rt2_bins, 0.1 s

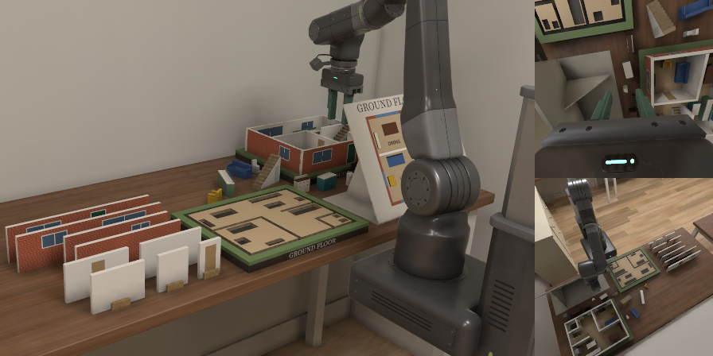R 499 -161 1003, -1 0 -100, 100 -6 -1, 42. Base. Camera -667 1121 1460, 70 -63 -35, -65 -76 6

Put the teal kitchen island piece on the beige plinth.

0 132 130 107 128 128 136 158 128 128 128
